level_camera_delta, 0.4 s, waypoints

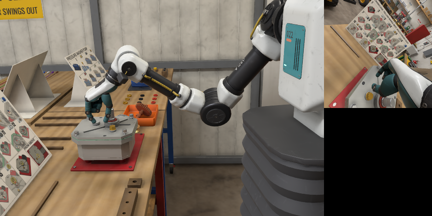R -221 388 1043, -3 99 11, -99 -1 -11, 11, tips 15 28 125, 16 66 125, 6 44 74, -10 41 66, -22 39 59. Base. Camera 1442, -1 32 95, 100 4 0

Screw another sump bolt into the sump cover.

R533500498516425506501t500499500i500501501m500500500r500500500l500500500 B500500500
